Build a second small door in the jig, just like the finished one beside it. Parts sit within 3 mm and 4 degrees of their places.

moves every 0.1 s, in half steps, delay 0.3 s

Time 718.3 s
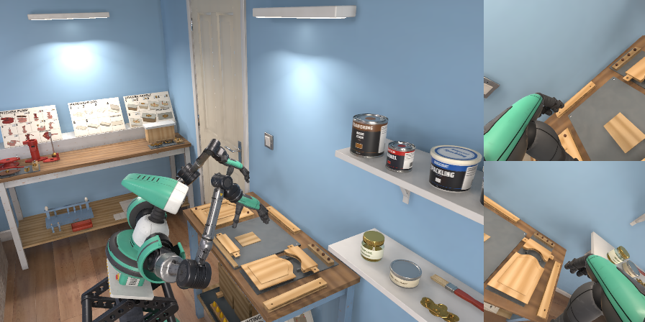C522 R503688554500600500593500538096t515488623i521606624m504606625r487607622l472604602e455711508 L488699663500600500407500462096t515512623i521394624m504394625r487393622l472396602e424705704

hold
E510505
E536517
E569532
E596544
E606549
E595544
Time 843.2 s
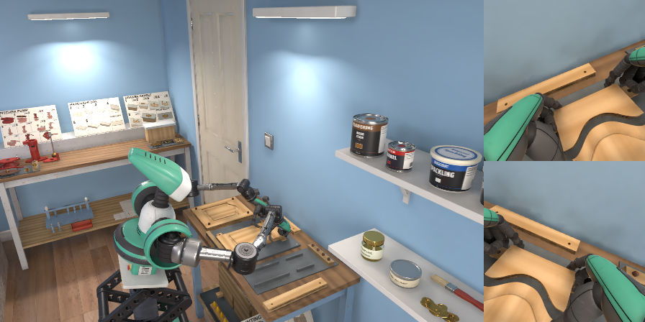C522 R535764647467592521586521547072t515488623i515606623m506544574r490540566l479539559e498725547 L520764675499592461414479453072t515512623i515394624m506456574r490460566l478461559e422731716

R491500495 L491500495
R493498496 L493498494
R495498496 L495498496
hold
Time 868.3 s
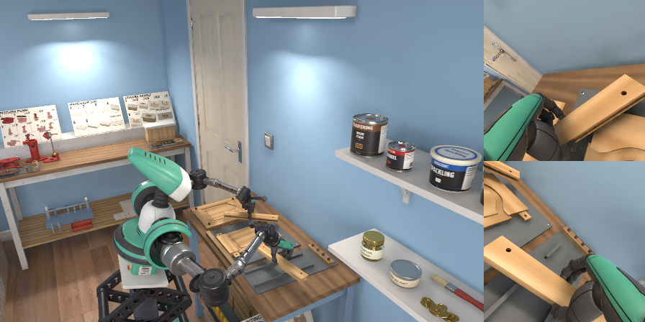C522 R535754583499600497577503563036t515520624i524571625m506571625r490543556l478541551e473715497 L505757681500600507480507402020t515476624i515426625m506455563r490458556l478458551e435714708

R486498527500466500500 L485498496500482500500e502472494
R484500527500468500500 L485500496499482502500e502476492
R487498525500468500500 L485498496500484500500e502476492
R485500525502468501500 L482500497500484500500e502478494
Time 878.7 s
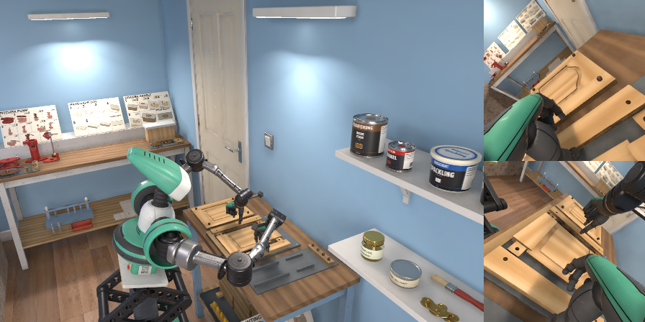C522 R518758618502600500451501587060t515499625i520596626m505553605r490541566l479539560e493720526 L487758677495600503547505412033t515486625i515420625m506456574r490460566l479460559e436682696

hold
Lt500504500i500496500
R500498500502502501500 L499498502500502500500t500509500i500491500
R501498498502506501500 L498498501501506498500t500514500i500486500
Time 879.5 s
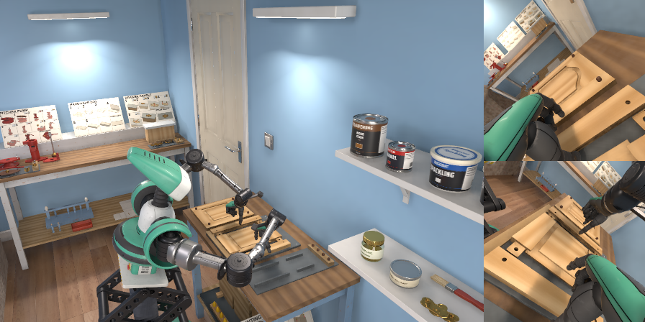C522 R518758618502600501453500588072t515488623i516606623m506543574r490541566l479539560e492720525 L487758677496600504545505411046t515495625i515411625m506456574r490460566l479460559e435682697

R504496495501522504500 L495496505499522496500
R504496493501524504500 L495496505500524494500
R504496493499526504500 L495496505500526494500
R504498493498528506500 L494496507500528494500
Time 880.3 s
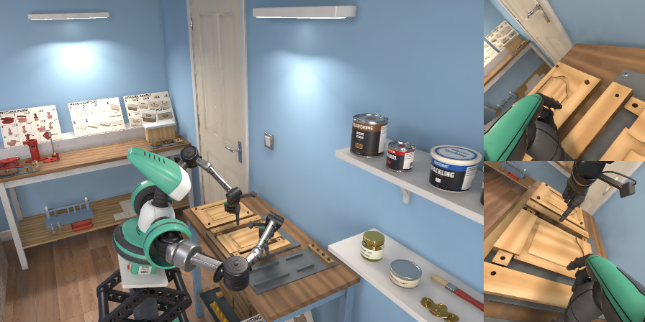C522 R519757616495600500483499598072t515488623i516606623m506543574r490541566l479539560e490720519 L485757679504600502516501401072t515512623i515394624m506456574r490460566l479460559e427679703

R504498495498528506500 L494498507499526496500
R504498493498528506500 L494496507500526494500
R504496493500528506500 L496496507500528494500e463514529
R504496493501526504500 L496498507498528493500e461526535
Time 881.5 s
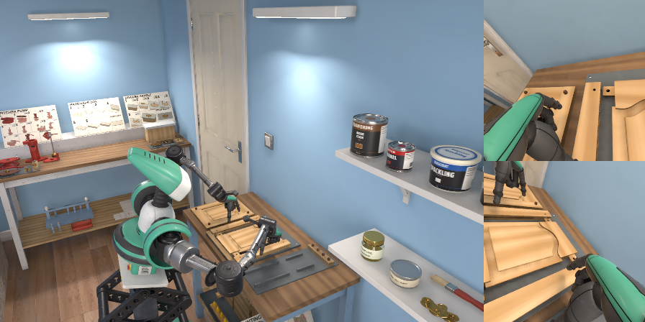C522 R522756612485599508542499591072t515488623i516606623m506543574r490541566l479539560e484717509 L483756682515599492458499409072t515512623i515394624m506456574r490460566l479460559e404686720

R502502494503528505500 L496502505495528495500
R504502495505528505500 L496502505496528493500e453540514
R502502494505528505500 L496502505496528493500
R502502494503526505500e494492492 L498502506495526495500
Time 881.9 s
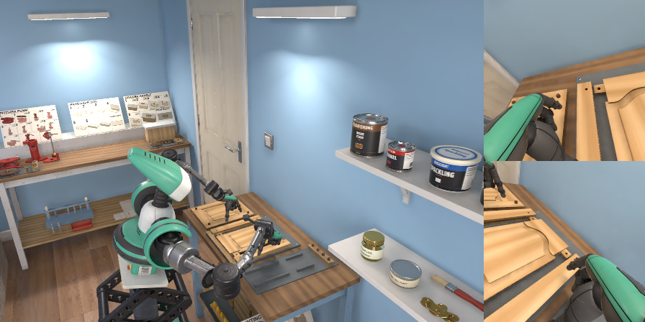C522 R522756611483597515561498579072t515488623i516606623m506543574r490541566l479539560e482717507 L482756683516598486438499421072t515512623i515394624m506456574r490460566l479460559e394692725

R502502494503524505500 L498504506497524495500
R502506494503524505500 L499506504497522495500
R501516496501522502500 L499514502497520497500
R501520498501518502500 L499520502497518497500
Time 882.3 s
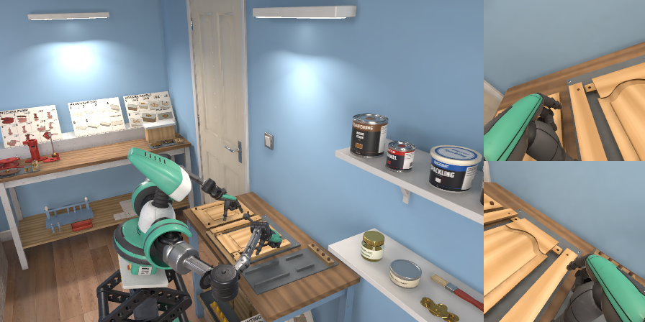C522 R522757610483596522576499564072t515488623i516606623m506543574r490541566l479539560e480717505 L482757684517596479423499436072t515512623i515394624m506456574r490460566l479460559e385700727

R498524499501512502500 L499524502496514499500
R498526499502508501500 L499526502498510499500e493520502
R500526500e498506499 L500524500
R500524500500502500500 L501524498e501516502
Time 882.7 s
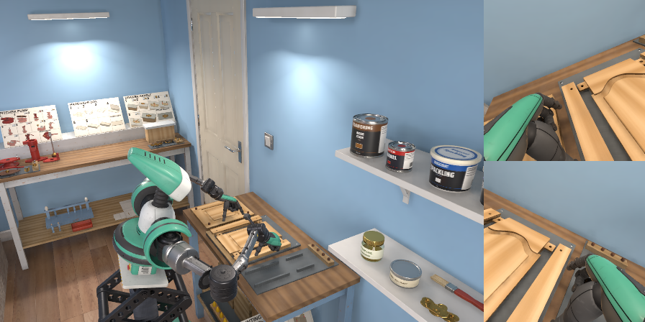C522 R523760609485595526586500551072t515488623i516606623m506543574r490541566l479539560e480717504 L482760685516595475414500448072t515512623i515394624m506456574r490460566l479460559e379704728

R500514500e500498500 L501514498
R498518499 L498518499e501514502
R502498501
hold
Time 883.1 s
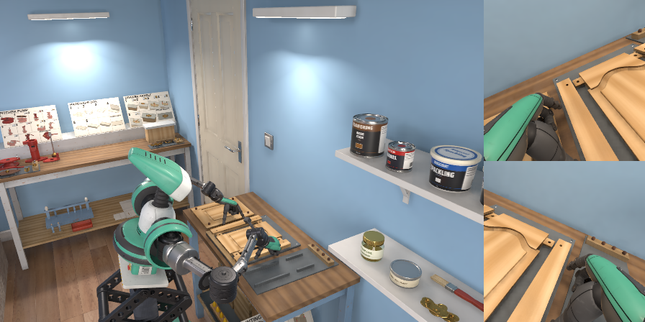C522 R523765610486595528588499548072t515488623i516606623m506543574r490541566l479539560e479719504 L482765685515595473412500452072t515512623i515394624m506456574r490460566l479460559e379706728

hold
hold
hold
hold
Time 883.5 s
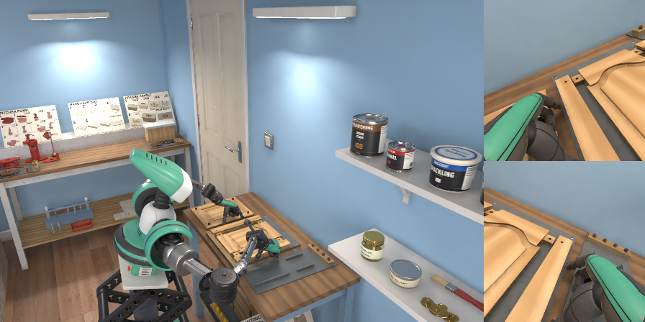C522 R523767609485595527588500548072t515488623i516606623m506543574r490541566l479539560e480720504 L482767685515595473412500452072t515512623i515394624m506456574r490460566l479460559e379708728

hold
R499500502
R497500503 L501500498
R496500505 L503500497
R496500507 L504500493e506506502
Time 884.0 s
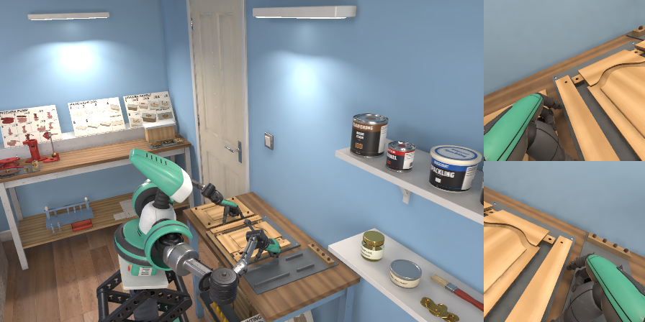C522 R523767609485595527588500548072t515488623i516606623m506543574r490541566l479539560e480720504 L482767685515595473412500452072t515512623i515394624m506456574r490460566l479460559e379708728

R496500507 L504500493
R496500507 L504500493
R496496507 L504496493
R494498507 L503500490
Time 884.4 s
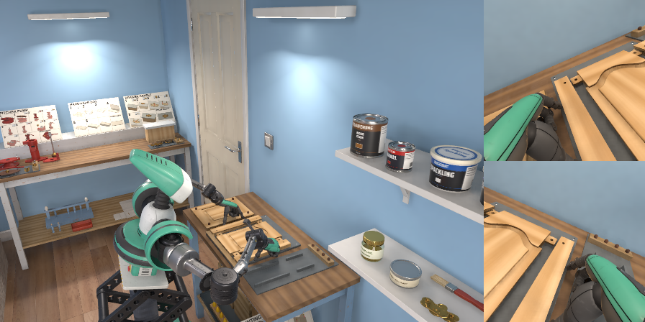C522 R522767611485595527588500548072t515488623i516606623m506543574r490541566l479539560e480720504 L482767684515595473412500452072t515512623i515394624m506456574r490460566l479460559e380708729

R493498509 L505500491
R495500511 L505500491
R495500511 L505500491
R495500509 L505500491
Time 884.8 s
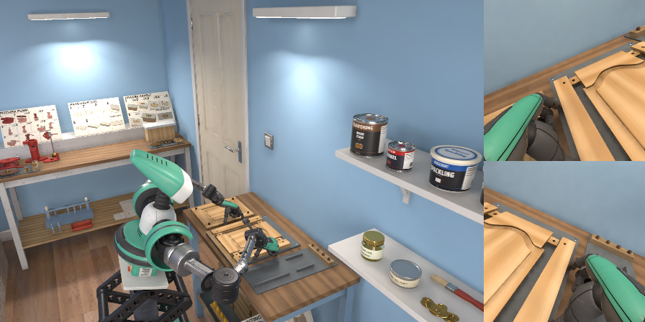C522 R521767612485595527588500548072t515488623i515606623m506543574r490541566l479539560e481721505 L483767682515595473412500452072t514512623i515394624m506456574r490460566l479460559e382708729

R494500507 L504500493
R494500507 L502500492
L502500494
R499498504 L501500496
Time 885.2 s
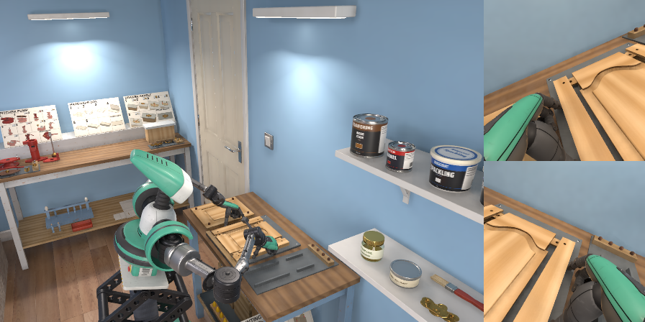C522 R520767614485595527588500548072t515488623i515606623m506543574r490541566l479539560e482721507 L484767680515595473412500452072t515513623i515394624m506456574r490460566l479460559e385707729

hold
hold
R498500499
Lt501500500
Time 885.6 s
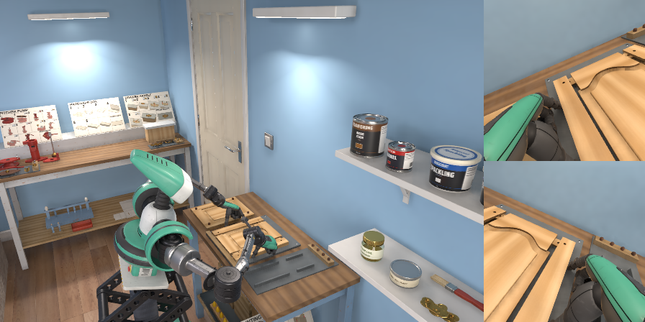C522 R520767615485595527588500548072t515488623i515606623m506543574r490541566l479539560e483722507 L485767679515595473412500452072t515513623i515394624m506456574r490460566l479460559e386707728

hold
hold
hold
hold
Lt501499500
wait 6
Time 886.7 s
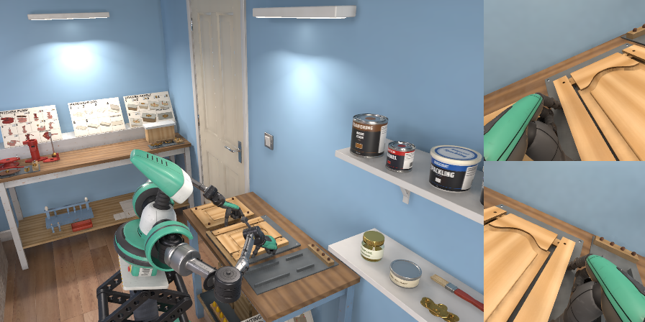C522 R520767615485595527588500548072t515488623i515606623m506543574r490541566l479539560e483722507 L485767679515595473412500452072t515512623i515394624m506456574r490460566l479460559e386707728

hold
Lt500500499
Lt500499499
Lt500498500
Lt500500501
Lt500501501
hold
Lt500501500
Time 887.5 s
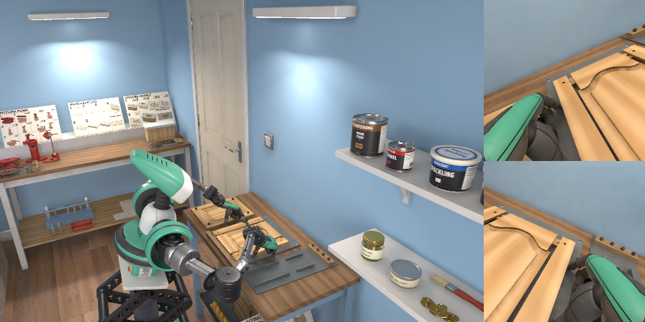C522 R520767615485595527588500548072t515488623i515606623m506543574r490541566l479539560e483722507 L485767679515595473412500452070t515511622i515394624m506456574r490460566l479460559e386707728

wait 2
L501500498
R499500504
R496500505 L501498496
R496500505 L504498495
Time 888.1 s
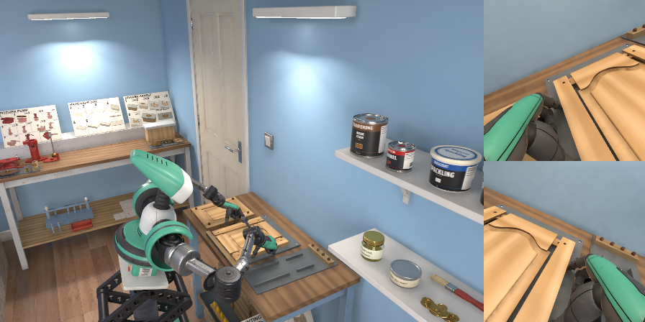C522 R520767615485595527588500548072t515488623i515606623m506543574r490541566l479539560e483722507 L485767679515595473412500452072t515513623i515394624m506456574r490460566l479460559e386707728

R496498505 L504498495
R496498507 L504500495
R496498507e503494505 L504500495
R496500507 L504498495
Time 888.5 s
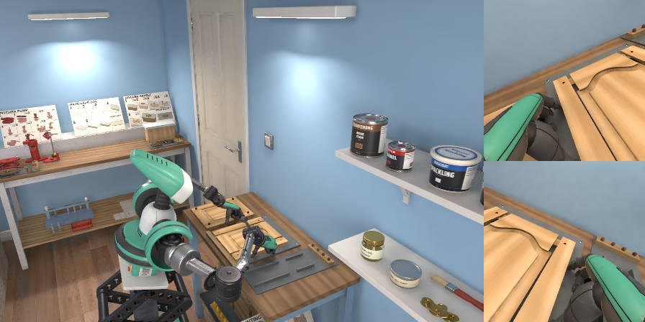C522 R519767616485595527588500548072t515488623i515606623m506543574r490541566l479539560e483722508 L485767678515595473412500452072t515513623i515394624m506456574r490460566l479460559e387706728

R496498507 L502498494
R495502505 L502500492
R496500505
L501500496
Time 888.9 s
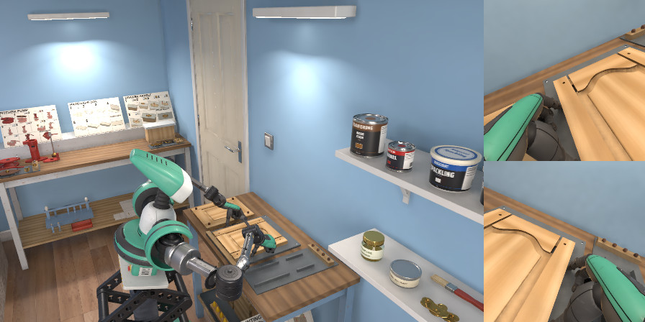C522 R519767618485595527588500548072t515488623i515606623m506543574r490541566l479539560e484721509 L486767677515595473412500452072t515513623i515394624m506456574r490460566l479460559e389705728

R498498501 L501500498
R498498501 L501500498
R497498503 L501500496
L503498497
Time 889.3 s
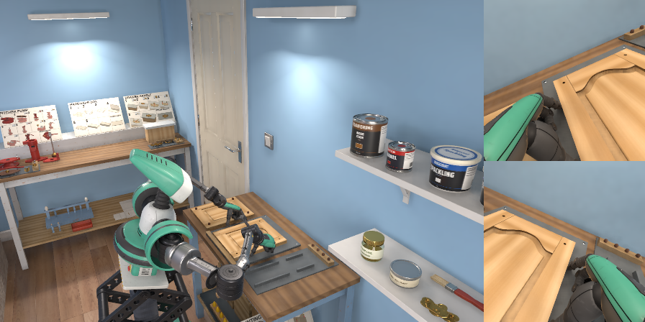C522 R518767619485595527588500548072t515488623i515606623m506543574r490541566l479539560e485721510 L486767676515595473412500452072t515513623i515394624m506456574r490460566l479460559e390705728

R497500503t501500500
L501500496t502499500i500501500
Rt502500500
Lt503499500i501500500
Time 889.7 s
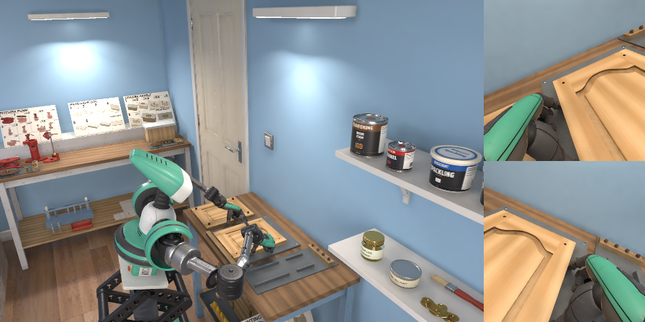C522 R517767619485595527588500548072t514488623i515606623m506543574r490541566l479539560e485721510 L487767676515595473412500452072t514513623i515394623m506456574r490460566l479460559e391705728

Rt503500500 Lt504499501
Ri501499500
Ri501498500 Lt505498501i502501501
Rt504500501i502497501
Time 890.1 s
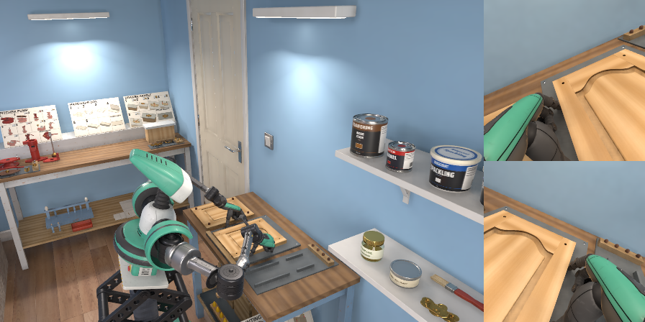C522 R517767619485595527588500548072t513488623i515606623m506543574r490541566l479539560e485721510 L487767676515595473412500452072t513513622i514394623m506456574r490460566l479460559e391705728

Ri502496502
Ri502494502 Lt505498501i502501500
R497500503t504501500i502492502
R497500503i502492502
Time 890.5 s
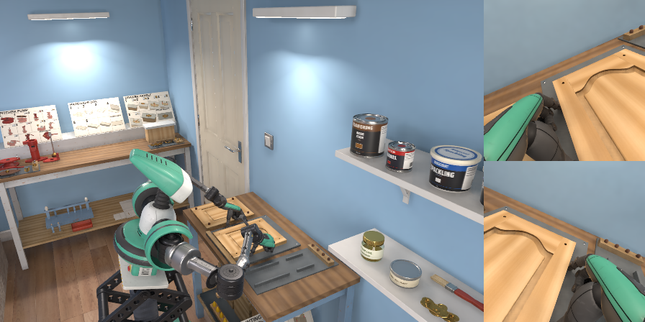C522 R517767619485595527588500548072t514487623i515605623m506543574r490541566l479539560e485721510 L487767676515595473412500452072t514512623i515394624m506456574r490460566l479460559e391705728

Ri502493502 Lt506498501
Rt507501501i502493503 Li503498499
Ri502493502 Li503497499
Rt506502501
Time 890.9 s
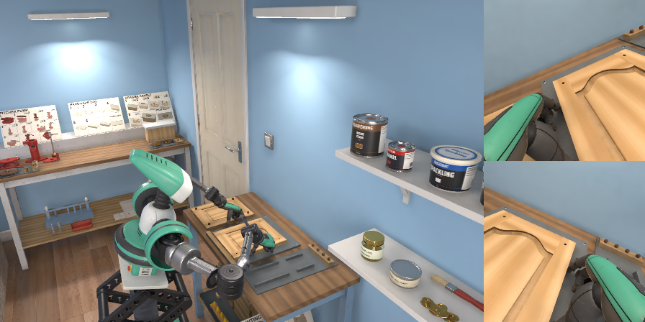C522 R518767619486595527588500548070t514487622i515600624m506543574r490541566l479539560e485721510 L487767676515595473412500452071t514513623i515397624m506456574r490460566l479460559e391705728

Rt505502501 Lt506497501i502496499
Ri502498500
Rt505502500 Li502496499
Li502497499
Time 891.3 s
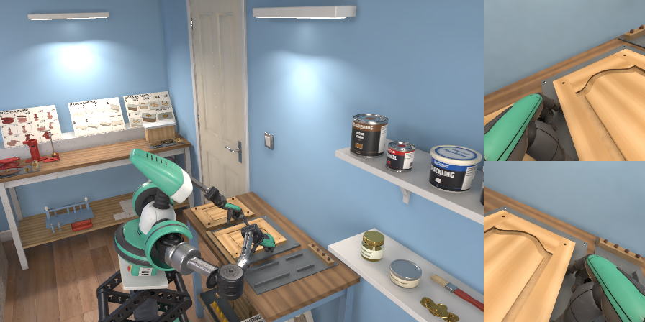C522 R518767619486595527588500548067t515487623i515595626m506543574r490541566l479539560e485721510 L487767676515595473412500452071t514513623i515397625m506456574r490460566l479460559e391705728

Rt505502500i502498501 Lt506498500
Lt507498500
Rt505503501
Lt508498500
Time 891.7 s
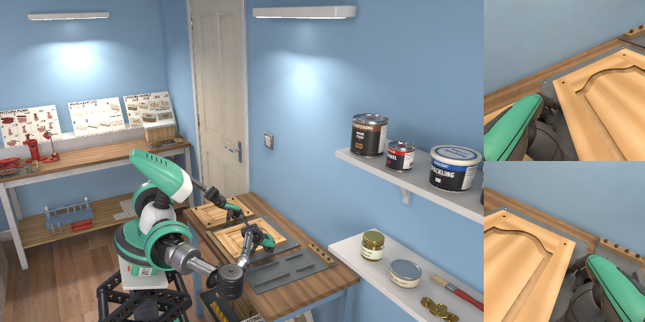C522 R518767619486595527588500548067t515488623i515595626m506543574r490541566l479539560e485721510 L487767676514595473412500452071t514512623i515394624m506456574r490460566l479460559e391705728

Rt505503501 Lt509498500
hold
Ri502498500 Lt507497501i502497499
Lt506497501
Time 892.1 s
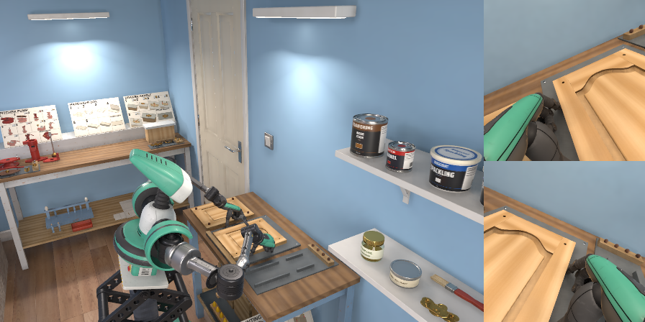C522 R518767619486595527588500548066t515488623i515596626m506543574r490541566l479539560e485721510 L487767676514595473412500452071t515511623i515394624m506456574r490460566l479460559e391705728

Rt505503500i502499500
Lt502497500
Ri503498501 Lt504497500
Rt507502501 Lt502497500
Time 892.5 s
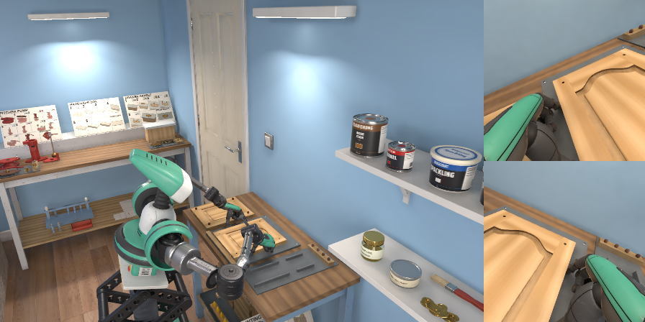C522 R518767619485595527588500548065t515489623i515596626m506543574r490541566l479539560e485721510 L487767676514595473412500452071t515511622i515394624m506456574r490460566l479460559e391705728

Rt506502501 Lt505498501
Ri502497501 Lt503498501
Lt505498501
Rt505501500 Lt504498501
Lt501498501i502498500
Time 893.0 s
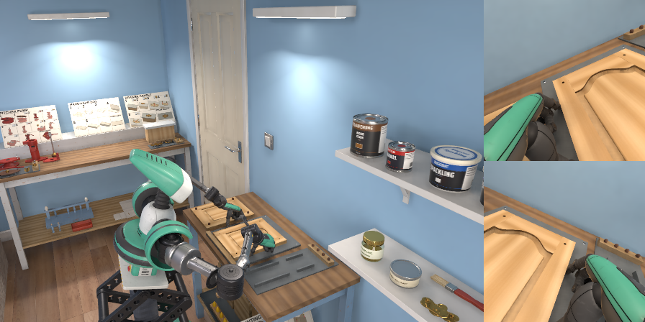C522 R518767619486595527588500548064t516490623i516596626m506543574r490541566l479539560e485721510 L487767676515595473412500452070t514510622i515394624m506456574r490460566l479460559e391705728

Rt504501500i502498501 Lt505498501
Rt504501500 Lt501498500
Rt503501500 Lt505499500
Ri502499500
Ri502500500 Lt506499500i502499500
Ri502501500 Lt504498501
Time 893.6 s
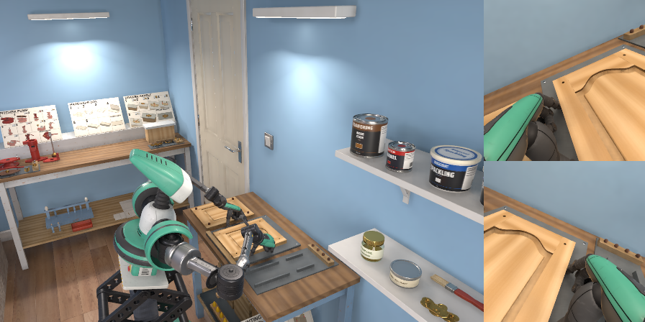C522 R518767619486595527588500548064t516491623i516596626m506543574r490541566l479539560e485721510 L487767676514595473412500452069t513510622i515393623m506456574r490460566l479460559e391705728

Ri502501500 Lt504498500i502500500
Lt505499501
Ri502501500 Lt504499500
Lt505499500
Ri502502500
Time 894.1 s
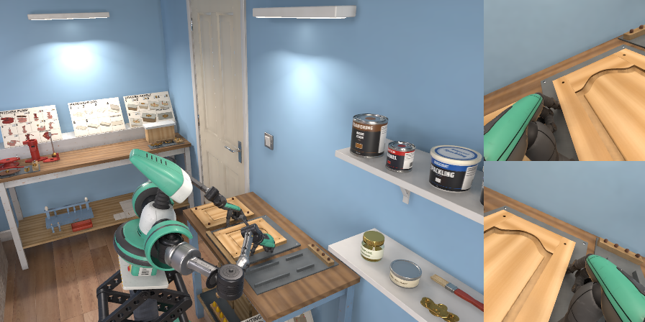C522 R518767619486595527588500547064t515491623i515597626m506543574r490541566l479539560e485721510 L487767676514595473412500452069t513510622i515394623m506456574r490460566l479460559e391705728

Lt504498501
Ri502502499 Li502501500
Ri502503499 Li502502501
Lt503498500i502503501
Lt505499500i502505502
Lt503498501i503506502
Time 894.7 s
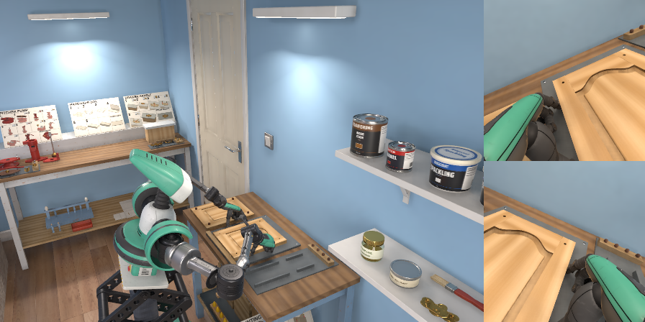C522 R517767619485595527588500547064t515491623i515597626m506543574r490541566l479539560e485721510 L487767676514595473412500452069t513510622i515394623m506456574r490460566l479460559e391705728

Ri502502500 Li502507502
Lt503498501i503507502
Ri502501500 Li502508502
Lt505499500i502508502
Lt501498500i503508502
Lt504498500i502507502
Lt505498501i502507502
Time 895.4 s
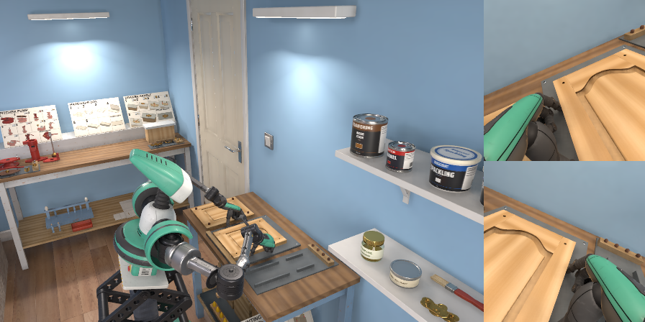C522 R517767619485595527588500548064t515491623i515598626m506543574r490541566l479539560e485721510 L487767676515595473412500452067t513510622i515400625m506456574r490460566l479460559e391705728

hold
Lt501499501
Lt502499500
Lt505499500i503504501
hold
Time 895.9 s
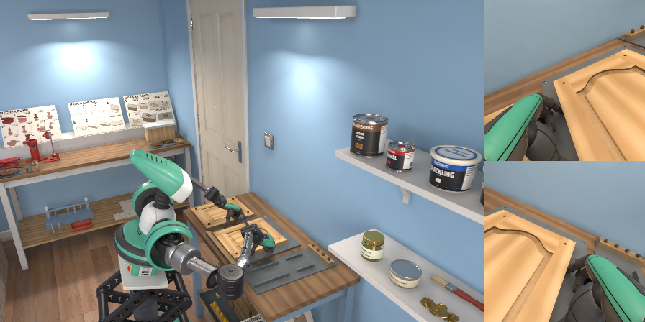C522 R517767619485595527588500548064t515491623i515598626m506543574r490541566l479539560e485721510 L487767676515595474412500452064t514509623i515404626m506456574r490460566l479460559e391705728

Ri502501500
Li503503501
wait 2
Li502503501
Li502502501
Ri503500500
Li502502500
Li502501500
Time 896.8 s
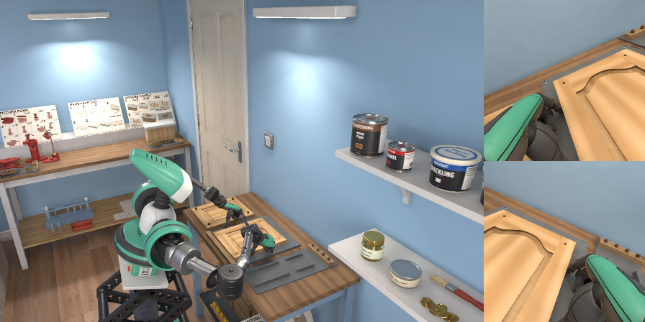C522 R517767619485595527588500548064t515491623i515598626m506543574r490541566l479539560e485721510 L487767676515595474412500452064t514509623i516403626m506456574r490460566l479460559e391705728

Li502500500
Ri502500501 Li502499500
R499500502i502499501 L499498498
R500500500 L498498501
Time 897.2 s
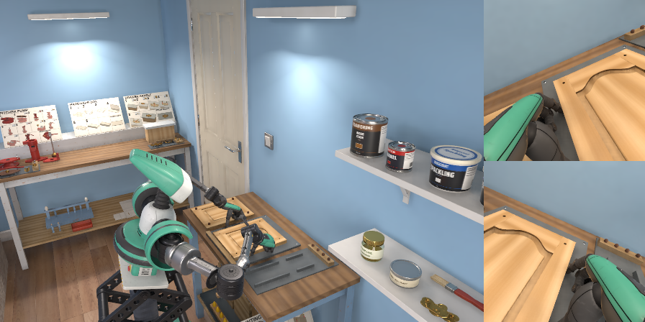C522 R518767619485595527588500547064t515491623i516597625m506543574r490541566l479539560e485721510 L487767676515595473412500452064t514509623i515403626m506456574r490460566l479460559e391705728

R502498494 L496494505
R505498491i502500500 L493488509
R505492491i501501500 L493478509
R505484491t498498500i498507498 L496468505t499502501i499495499
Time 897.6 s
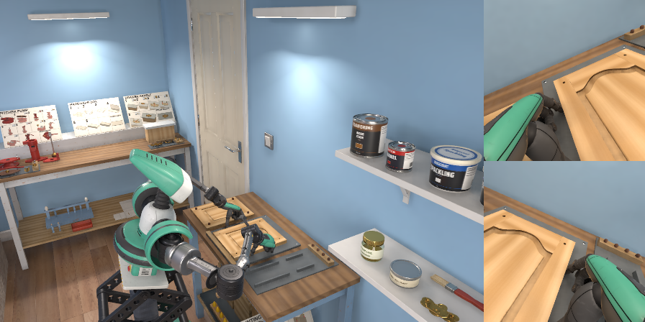C522 R518767619485595527588500548064t516491623i516597626m506543574r490541566l479539560e485721510 L486767676515595473412500452064t516508623i516402626m506456574r490460566l479460559e390705728

R502476494t497497500i498508497 L499458504t497503500i498493498
R501470496t497497500i498507498 L499454504500502500500t497503500i498494498
R501464498 L495460511501506498500
R502464499 L488472520502512494500
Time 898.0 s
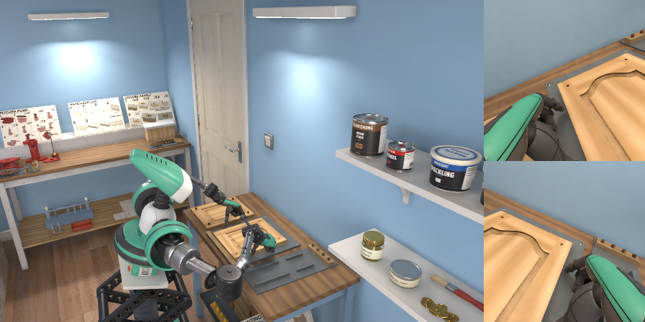C522 R519765617485595527588500548066t517490623i517600625m506543574r490541566l479539560e484721509 L486762678515595473412500452067t518510623i517399625m506456574r490460566l479460559e387705728

R506470500498500499500 L484480527502516492500i500497499
R515476500496500499500 L486482529502518492500
R523482500495500496500 L486484529502518494500
R529488500495500496500 L486484529500518492500
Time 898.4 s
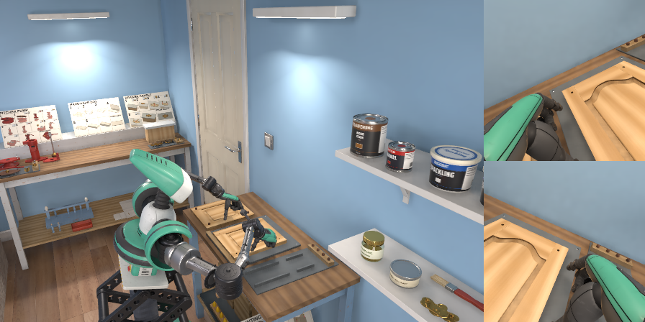C522 R519758617485595527588500548072t515488623i515606624m506543574r490541566l479539560e484719508 L484754681516595473409503458070t515512623i515397625m506456574r490460566l479460559e382705728

R533490501495500496500 L484482529500518492500
R533490501493500496500e510488517 L484482529502518492500
R531490500493500496500 L486486527502518492500
R533488501493500494500 L486490527502518494500
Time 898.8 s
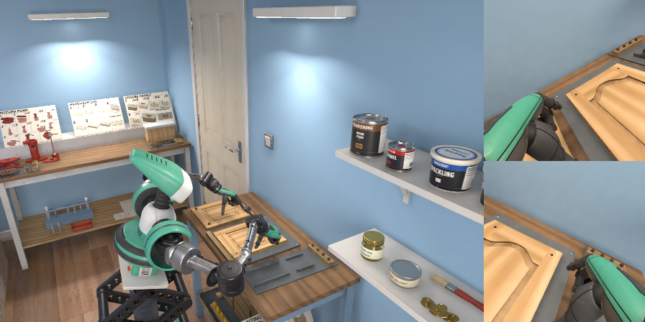C522 R525755616487596524588500548071t515488623i515606624m506543574r490541566l479539560e485718511 L481751687517594472405509470072t515512623i515395624m506456574r490460566l479460559e372710728

R533494501493500496500 L487496525502518494500
R534492503493500496500 L489496526502518492500
R532494505493500496500 L489498524502518492500
R532496505493502494500 L489498524502518492500
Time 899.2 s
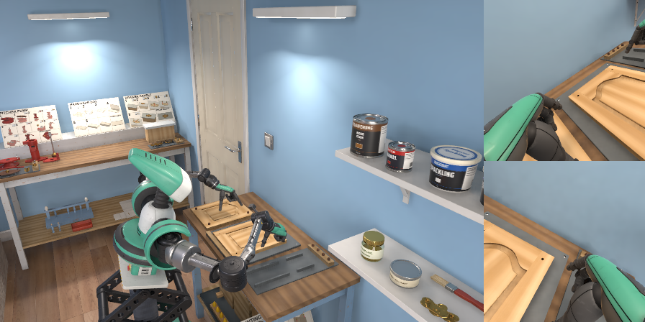C522 R532753616490598518588500548071t515488623i515606624m506543574r490541566l479539560e488716514 L478748693518594470402514484072t515512623i515395624m506456574r490460566l479460559e364714726

R532498505495502495500 L489498524500520492500
R533500507495500496500 L489498524500518492500
R535500508493500496500 L489498524502518492500
R535500508493500496500 L489498524502518494500
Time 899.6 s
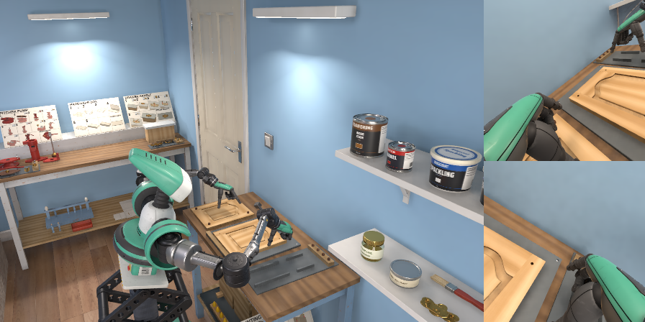C522 R538752617492599514588500548071t515488623i515606624m506543574r490541566l479539560e490715519 L476748698520593469402519495072t515512623i515395624m506456574r490460566l479460559e360717725

R533500507495500496500 L489498524502518494500e498510499
R533500507495500496500e511492522 L490498522502518492500
R531498507495500496500 L490500522502518492500
R531492507495500495500 L490496522502516492500
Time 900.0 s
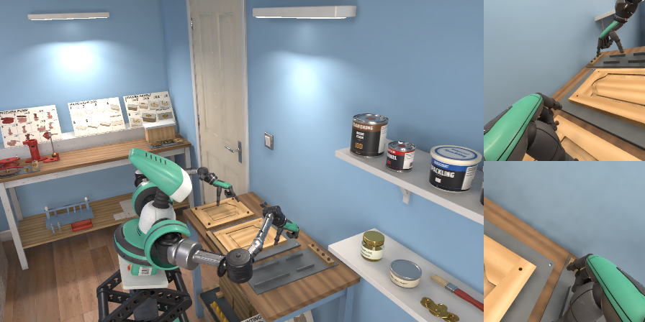C522 R547752618495600509588500548071t515488623i515606624m506543574r490541566l479539560e493715524 L474747704520592467404525510072t515512623i515395624m506456574r490460566l479460559e358718724

R526498505495500496500 L490498520502514494500
R524500505495500496500 L493500517501514496500
R522500504497500497500 L494500515501512496500
R520500503497500497500 L494498513501510496500
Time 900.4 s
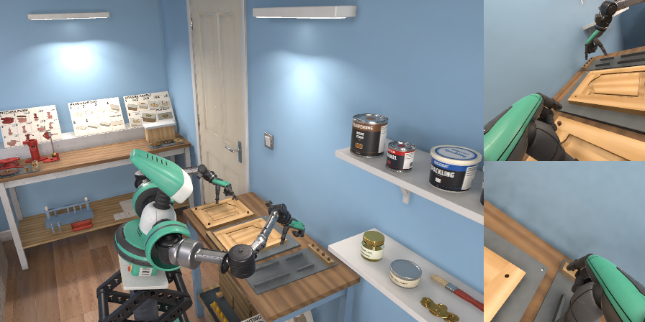C522 R554752619497600504588500548071t515488623i515606624m506543574r490541566l479539560e495714529 L472747708521592466407530523072t515512623i515395624m506456574r490460566l479460559e357720724

R515500504497500497500 L495498511501508496500
R514500502 L495498509501508498500
R510500503499502498500 L496500507501506498500
R506498502 L499500504501504498500
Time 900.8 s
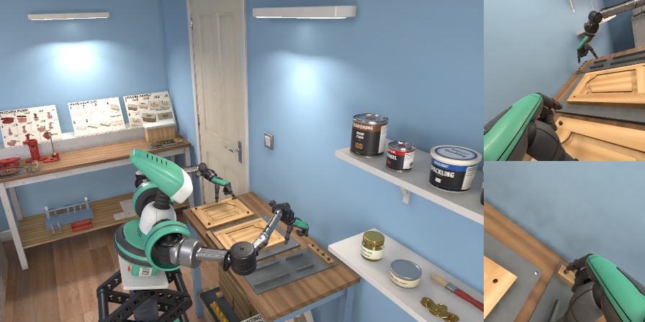C522 R558752620499600501588500548071t515488623i515606624m506543574r490541566l479539560e496714533 L471747712521591465411533531072t515512623i515395624m506456574r490460566l479460559e358719724

hold
hold
R500500500
hold
